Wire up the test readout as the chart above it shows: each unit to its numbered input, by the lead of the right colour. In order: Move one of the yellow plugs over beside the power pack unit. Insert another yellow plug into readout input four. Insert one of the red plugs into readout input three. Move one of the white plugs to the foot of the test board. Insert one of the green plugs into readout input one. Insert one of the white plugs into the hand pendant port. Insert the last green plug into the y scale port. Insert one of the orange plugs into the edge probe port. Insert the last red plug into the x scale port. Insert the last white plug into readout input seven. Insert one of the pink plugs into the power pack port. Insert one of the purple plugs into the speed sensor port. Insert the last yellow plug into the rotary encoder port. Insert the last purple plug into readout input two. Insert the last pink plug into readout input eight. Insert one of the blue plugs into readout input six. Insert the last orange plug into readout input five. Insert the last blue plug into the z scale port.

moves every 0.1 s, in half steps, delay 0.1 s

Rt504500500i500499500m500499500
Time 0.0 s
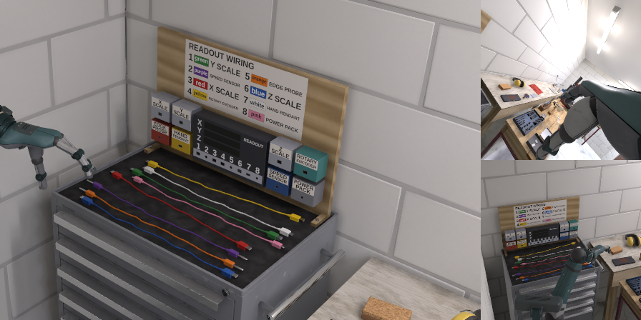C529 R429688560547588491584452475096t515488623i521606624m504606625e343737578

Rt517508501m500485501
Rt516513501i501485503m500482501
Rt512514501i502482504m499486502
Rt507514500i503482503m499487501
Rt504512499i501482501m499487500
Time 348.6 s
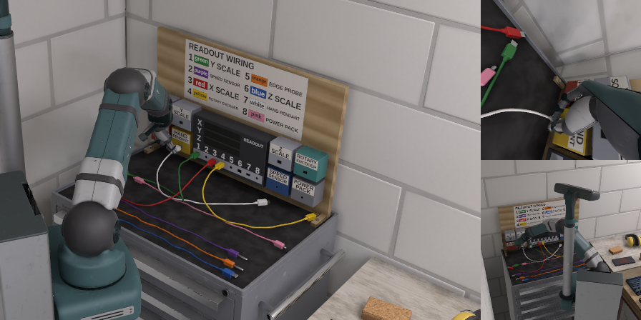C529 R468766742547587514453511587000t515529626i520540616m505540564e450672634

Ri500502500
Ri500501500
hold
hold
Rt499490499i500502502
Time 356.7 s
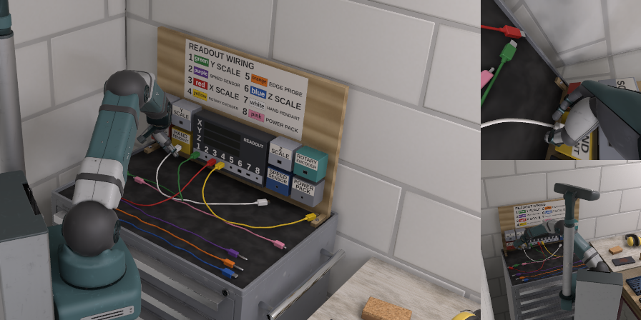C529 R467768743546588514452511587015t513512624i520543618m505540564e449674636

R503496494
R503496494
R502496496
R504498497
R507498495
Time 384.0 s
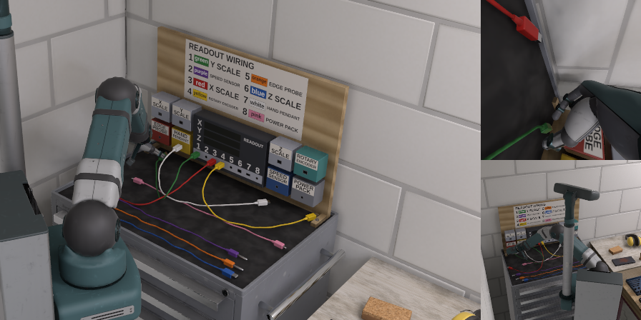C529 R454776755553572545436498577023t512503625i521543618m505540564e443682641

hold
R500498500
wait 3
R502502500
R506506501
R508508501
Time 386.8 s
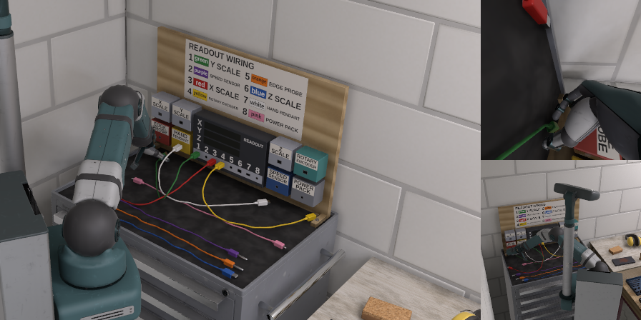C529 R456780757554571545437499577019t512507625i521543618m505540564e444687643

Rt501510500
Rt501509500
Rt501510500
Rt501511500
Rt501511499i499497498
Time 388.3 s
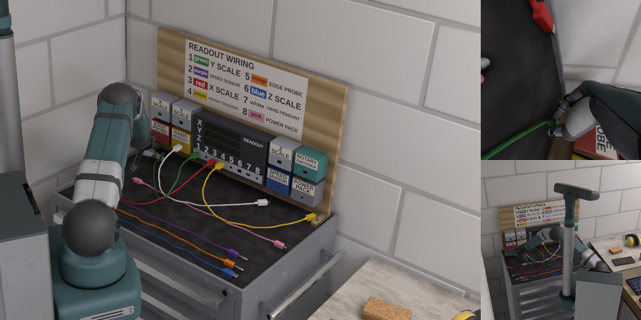C529 R455780754555569547435501576005t513522625i520544617m505540564e444683641

R499502478499498496500
R501502478499498496500
R500502482500498496500
R501502488
hold
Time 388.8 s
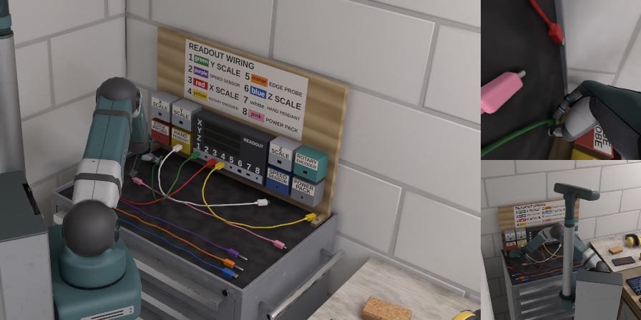C529 R455780749556567548433503574005t513522625i520544617m505540564e444680640

hold
R500500498
hold
Rt499491500i500499501
Rt499489500i500498500
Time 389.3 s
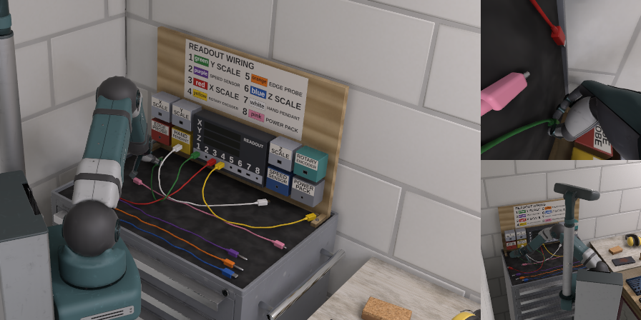C529 R455780748556567548433503574004t513522625i520544617m505540564e444680640

Rt499489500
Rt499489499
Ri500501500
Rt500496499
Rt500501500
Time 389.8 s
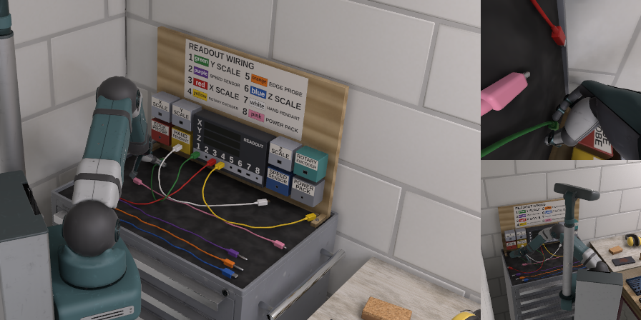C529 R455780748556568548433503574019t512507624i520542617m505540564e444680640

hold
hold
hold
R502500500t500502500
R502502502
hold
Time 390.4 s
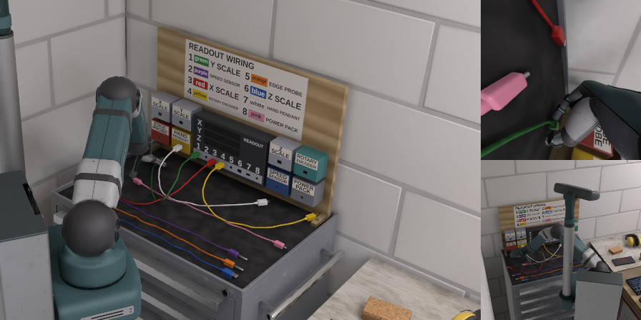C529 R455780748556567548433503574018t512509625i520543618m505540564e444680640

R500500500
hold
hold
Rt502509500
Rt502513500
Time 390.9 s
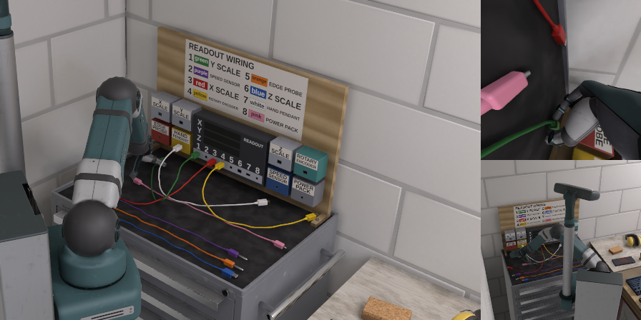C529 R455781748556567548433503574015t512511625i520543618m505540564e444680640

Rt502512500
Rt501511500
Rt501510500
Rt501510500
Rt501511499i500496498
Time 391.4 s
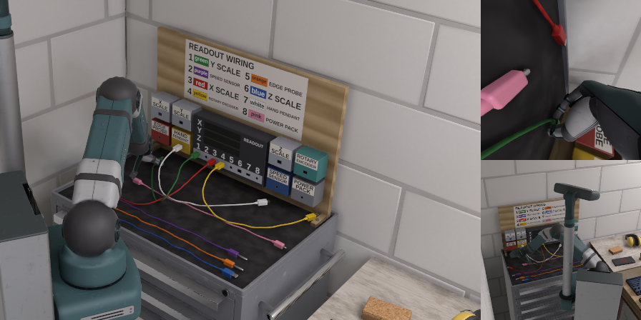C529 R455781748556567548433503574005t513523625i520545619m505540564e444680640

Rt502514498i500494497
Rt503517497i500492496
Rt504519495i499492495
hold
Rt504511497i497495497
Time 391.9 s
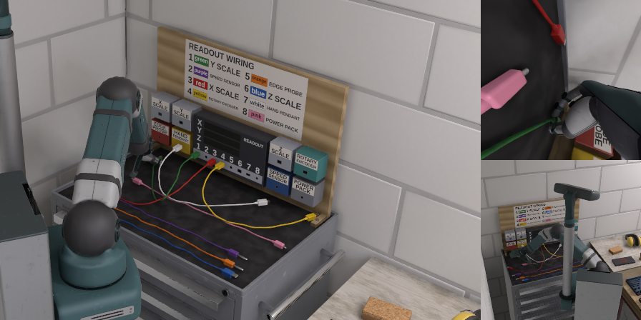C529 R455780748556567548433503574000t512528625i524546619m505540564e444680640

Rt506514497i496493496
Rt507515497
Rt507515497
Rt508515497
hold
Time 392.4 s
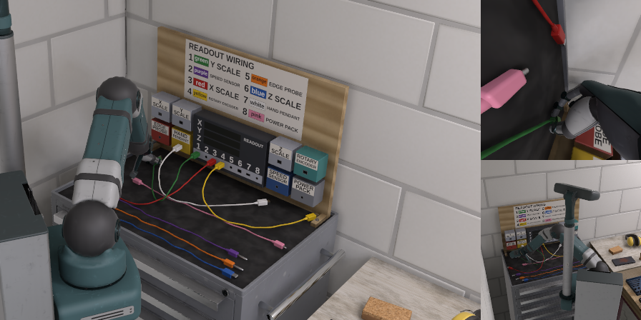C529 R455780748556567548433503574000t513527625i524546619m505540564e444680640

hold
R498490498
R499474494500502502500
R501454492503506506500
R501440488507508511500
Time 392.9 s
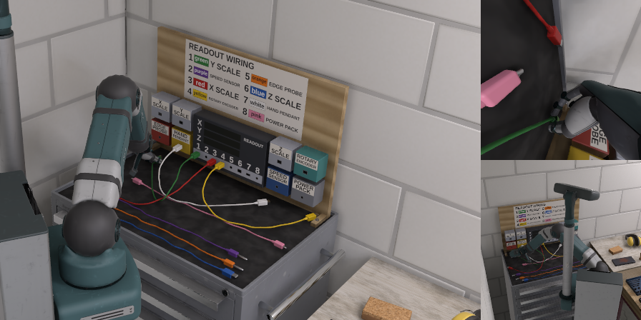C529 R455775747555568548434501575001t515528625i525547620m505540564e444676637

R504434486512512518500
R504440484513516524500
R506448485515518528500
R506456487515518528500
R508464487515518528500
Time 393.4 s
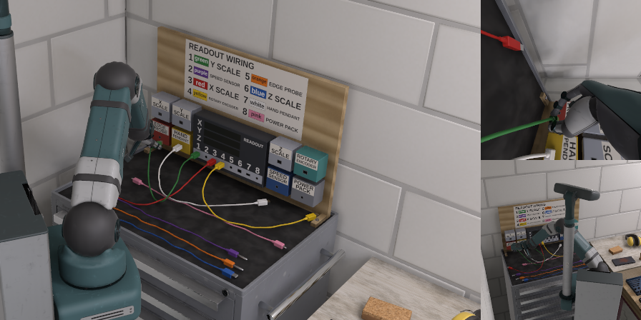C529 R456760744547574549448478583000t515528625i525547620m505540564e444666630

R509468489517516528500
R509472489517516528500
R511476489517516528500
R513478492519514527500
R513482492519514527500
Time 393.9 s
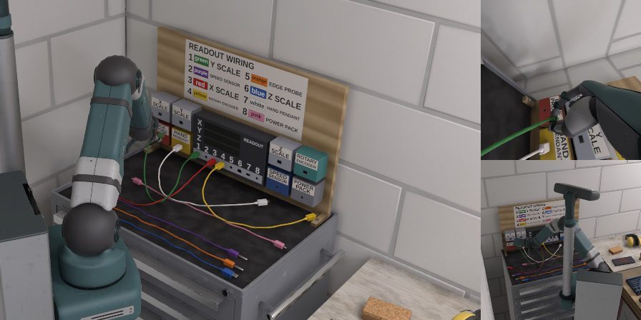C529 R457753741535576554468456584000t515528625i525547620m505540564e446662626

R511484491521512527500
R511484491521512527500
R513486492523510527500
R513488492523510527500
R513490492523508527500
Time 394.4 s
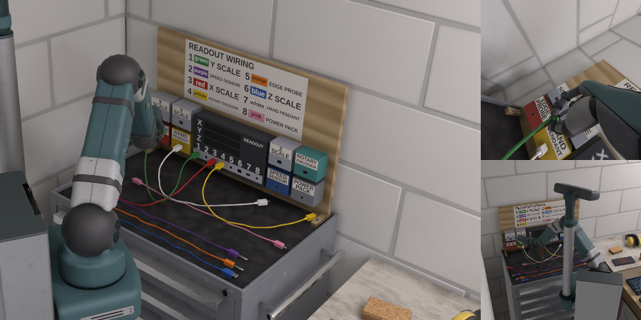C529 R460749739522572566491435575000t515528625i525547620m505540564e448662626

R513492490523508527500
R511492489523506527500
R511492491525504527500
R513494494525504527500
R513496492523502527500
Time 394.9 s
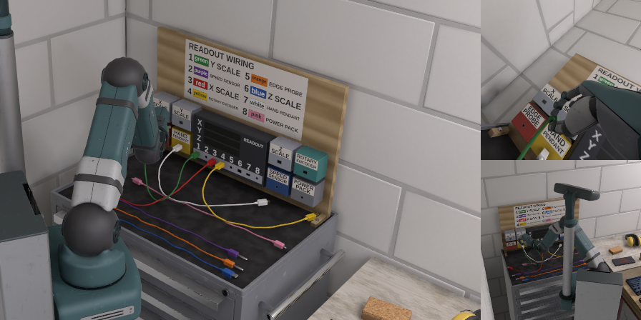C529 R462746738509560579514421559000t515528625i525547620m505540564e450665629

R511498491523502527500
R511500491525500527500
R511500493525500529500
R513502496523498529500
R512502498523498527500
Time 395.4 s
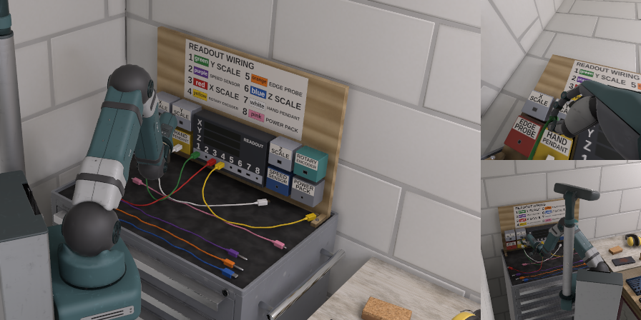C529 R465745736493541591539417540000t515528625i525547620m505540564e453671633

R512504498523496527500
R514504500523494529500
R516504504523494527500
R519504510518496520500
R520502515511498511500
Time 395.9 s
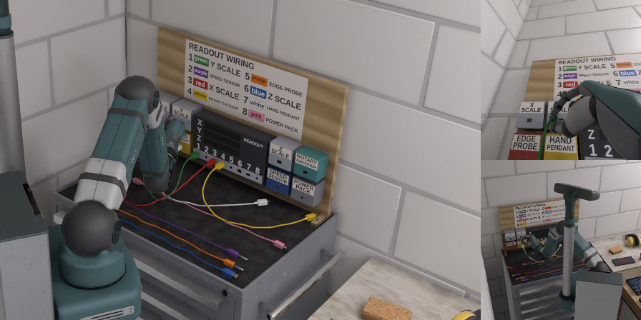C529 R468745737482520596556422527000t515528625i525547620m505540564e456681638

R513498510505500505500
R506500503502500502500
hold
hold
hold
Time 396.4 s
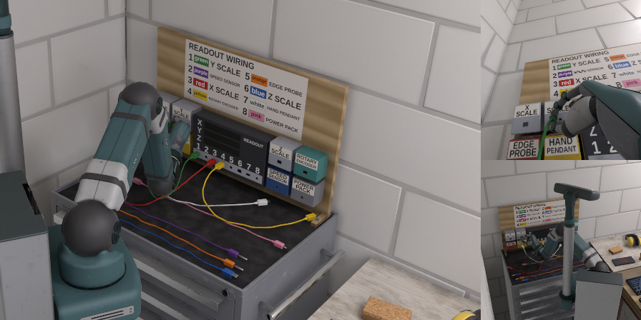C529 R470745739481516597559423525000t515528625i525547620m505540564e457683639

hold
hold
R502498500500502496500
R506498501499504492500
R508498501497504492500
R506498501497504492500
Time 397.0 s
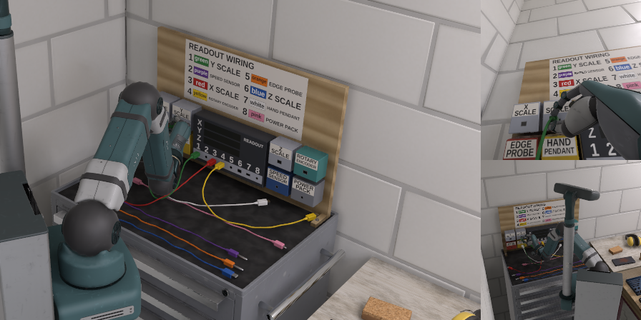C529 R471745739484518597556421524000t515528625i525547620m505540564e457682639

hold
hold
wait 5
R502498500
R504498502
R503498504
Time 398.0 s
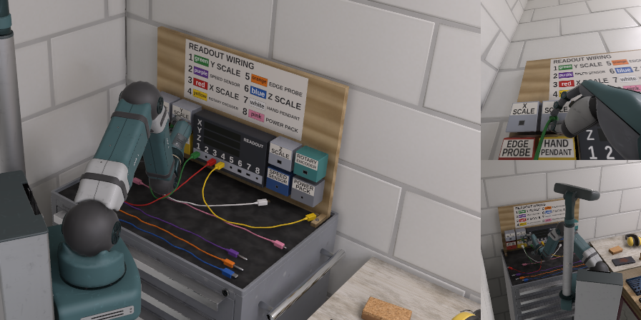C529 R472744739485519597555420524000t515528625i525547620m505540564e457682639

R503500504
hold
R502502502
R501502504
R503502504
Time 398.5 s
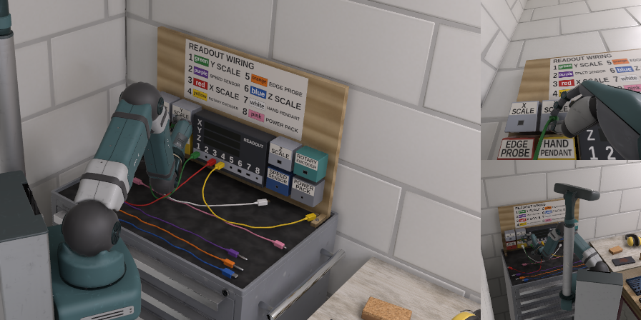C529 R472745740485519597555420524000t515528625i525547620m505540564e457683639

R503500504
R505500505
R505500507
R505502507500500500500
R505502507
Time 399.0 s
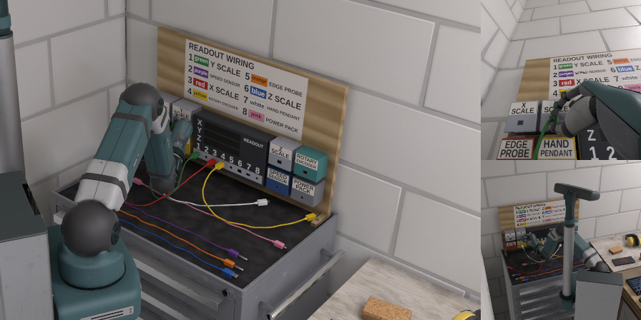C529 R473745741485519597555420524000t515528625i525547620m505540564e457683639

R505500507
hold
hold
hold
R507500507
R509502507
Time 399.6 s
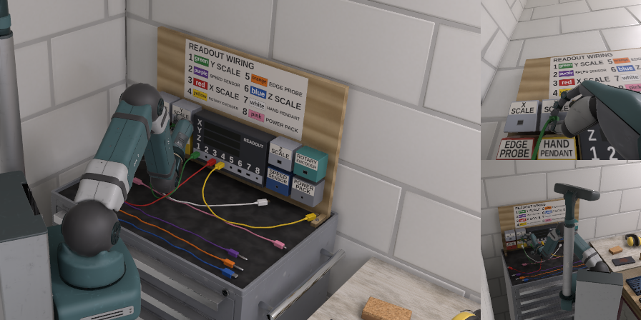C529 R473745741486519597555420524000t515528625i525547620m505540564e457683639

R509502509
R509502509
R511500511
R511500511500502500500
R511502511
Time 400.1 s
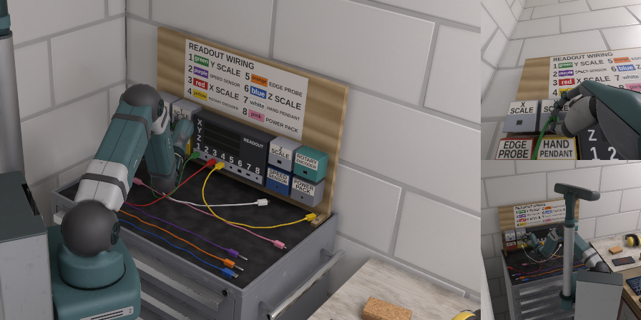C529 R473745742486519597555420524001t515527626i525546619m505540564e458684640

R512502514
hold
hold
hold
hold
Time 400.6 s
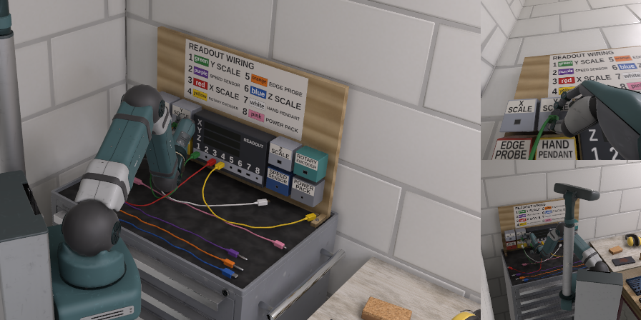C529 R474745743486519597555420524000t517529625i525546619m505540564e458685640

Rt501504499i497496498
Rt501507498i496493496
Rt499495499
Rt499486500i495492495
Rt499484500
Rt501483500i496493495
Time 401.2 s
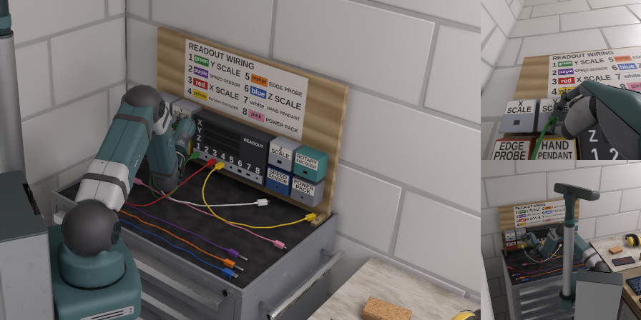C529 R475744744486519597555420523009t515517625i523543618m505540564e458685640

Rt499484499i496493495
Rt498488499
Rt498494499
hold
Rt500500499
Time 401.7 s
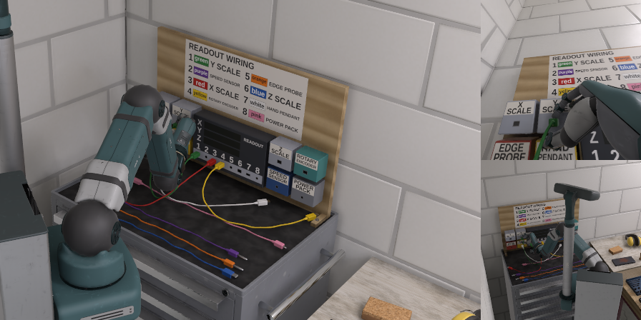C529 R475744744486519597555420523025t514502624i522543618m505540564e458684640

hold
hold
R502500498i498494495
R500496496i498494496
R493494489495502495500
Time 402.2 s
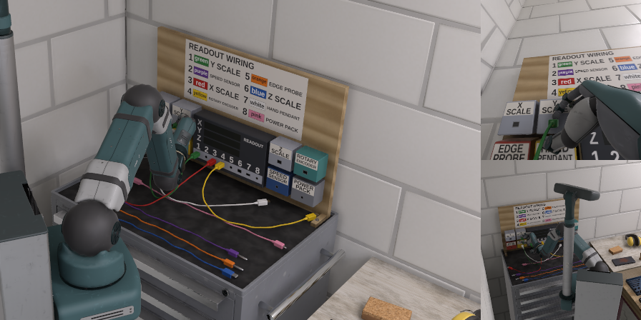C529 R475743743486519597555420523024t514502623i520541616m505540564e458684639

R486492484487502488500i500497499
R485492488480504481500i500500501
R488492497475506477500i500504503
R490494501471504476500t500501501i501504502
R490492503471504476500t500503501i500503501
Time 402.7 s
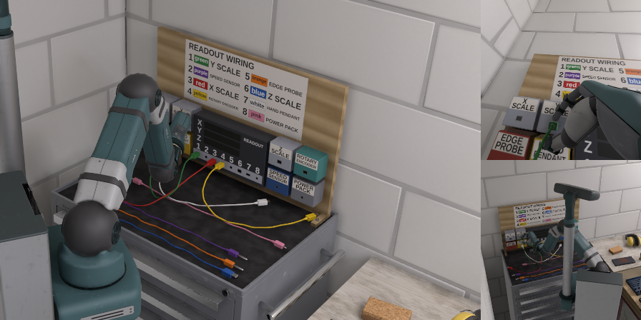C529 R472742741495538592542417537024t514502624i520542618m505540564e455673634

R490494503471502476500t500504501
R492494503470500478500t500504500
R492496503468500478500
R491496505468498478500
R493496507470496478500
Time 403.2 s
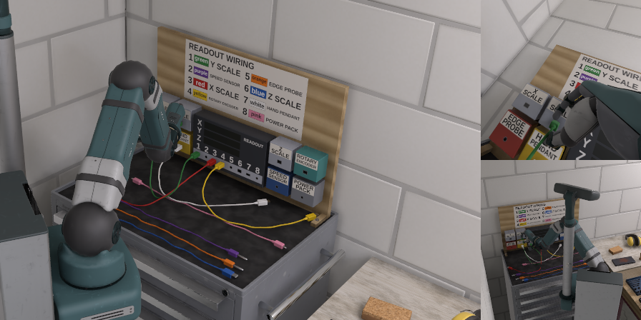C529 R470742742507564577522424561020t514506624i520543618m505540564e453664628

R493496507471496476500
R493498505469494476500
R491500505470492478500
R491500507470492478500
R493500507470490478500
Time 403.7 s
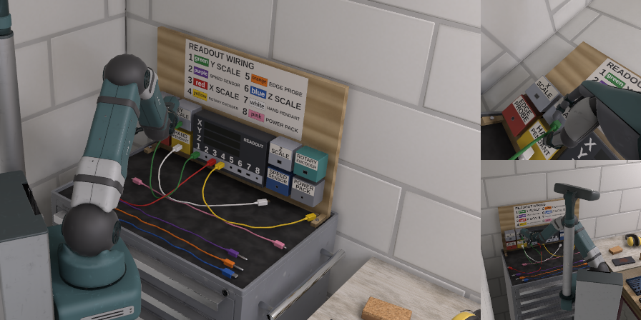C529 R469743743518578560504439579020t514506624i520543618m505540564e450660624

R493500507472490478500
R493502505472488478500
R493502505472486478500
R493502505472486478500
R491504505472484478500
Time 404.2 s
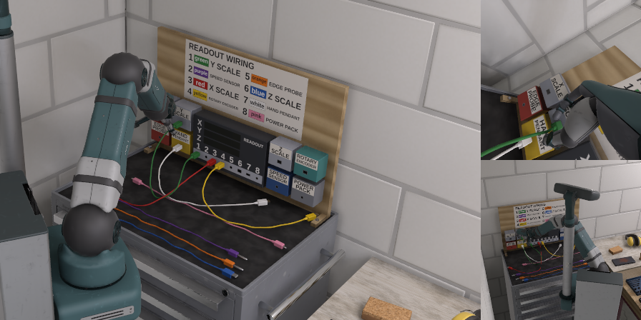C529 R468744744529586541484463591020t514506624i520543618m505540564e449659623

R492506503474484481500
R494506503474484481500
R496504503474482481500
R494504501474480483500
R494504499474480483500
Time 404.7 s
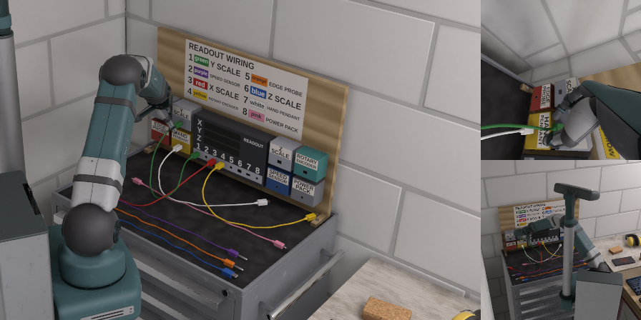C529 R466745744541588524462493592020t514506624i520543618m505540564e448662626

R498504498474482485500
R503502494475484487500
R505502493483490492500
R507500491490494497500
R505498495496498498500
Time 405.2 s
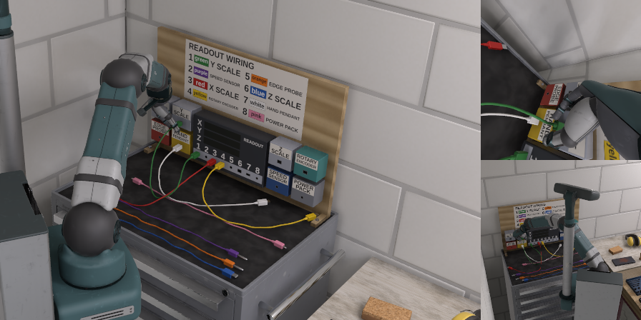C529 R467746742547587515452511587020t514506624i520543618m505540564e448665629

hold
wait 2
Rt501515501i500498498
Rt501513501
Rt501513501
Rt502513500
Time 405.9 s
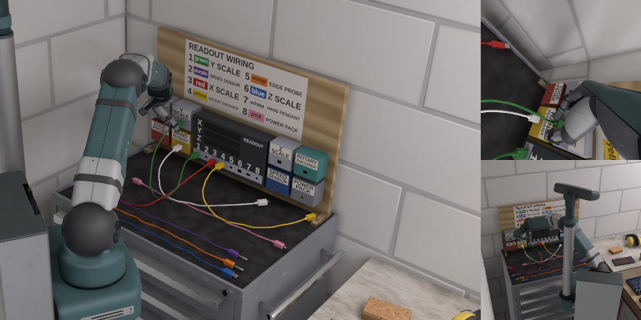C529 R468746742547587515452512587007t515519625i520542616m505540564e449665629

Rt502513500
Rt502513499
Rt501514498
Rt501517497i500498499
Rt501519496i499496498
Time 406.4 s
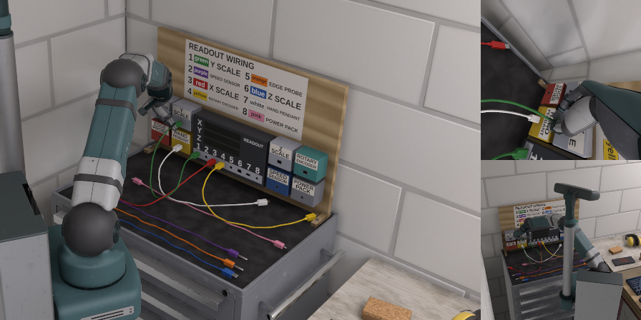C529 R468746742547587515452511587000t517530626i521544617m505540564e448665629

Rt501521494i499493497
R502502502t501524492i500491495
Ri501490494
hold
R503502504
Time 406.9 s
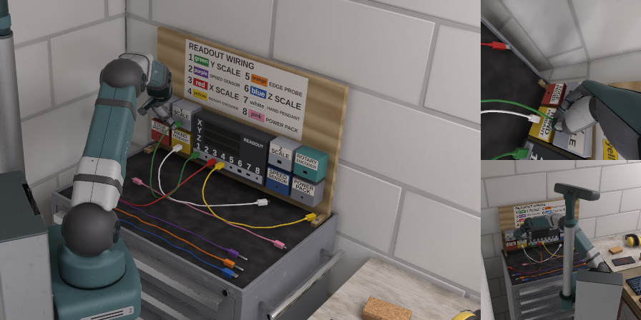C529 R467745742547587515452512587000t515531626i519545618m505540564e448664629

R505504507
R507504509
R509504511
R511504511
R511504511
